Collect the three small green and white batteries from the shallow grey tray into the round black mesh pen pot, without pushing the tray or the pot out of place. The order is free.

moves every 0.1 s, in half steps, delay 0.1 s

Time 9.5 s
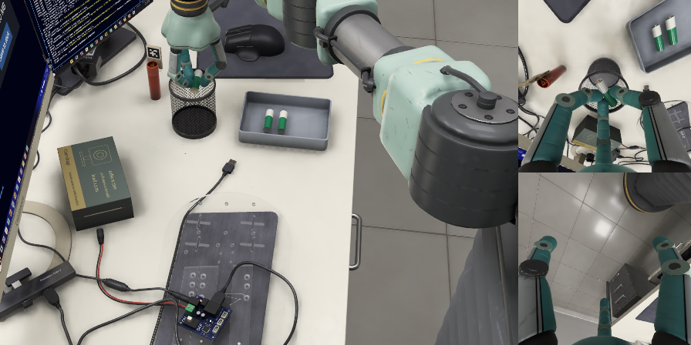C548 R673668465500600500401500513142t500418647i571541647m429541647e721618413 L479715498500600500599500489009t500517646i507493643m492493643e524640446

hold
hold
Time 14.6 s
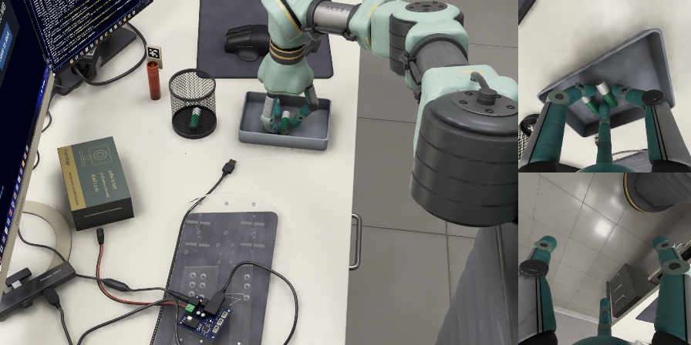C548 R674668465500600500401500513142t500418647i571541647m429541647e721618413 L518737497500600500599500490026t500521646i518489646m482490646e560653445

Lt500499500i500501500m501500500
Lt500497499i496503498m504503498
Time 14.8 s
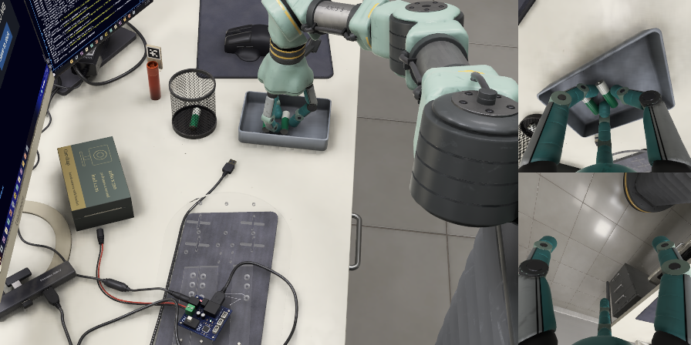C548 R674668465500600500401500513142t500418647i571541647m429541647e721618413 L518737497500600500599500490020t500518647i516491647m484490647e560653445

Lt500494497i492505496m508505496
L498498498t500492496i490506494m510506494
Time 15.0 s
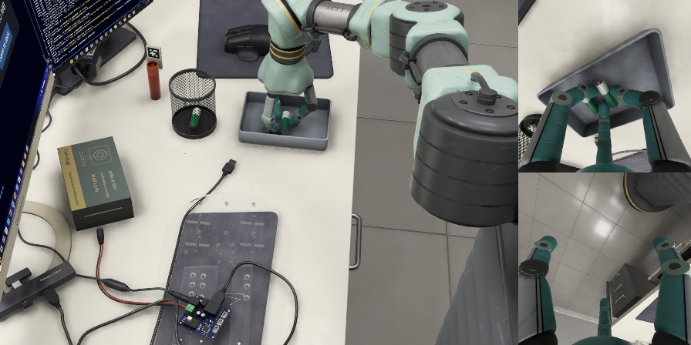C548 R674668465500600500401500513142t500418647i571541647m429541647e721618413 L518737497500600500599500490019t500518647i515491646m486491646e560653445

L498488498i492505496m507505496
L498474498t500492497i494505497m506505497
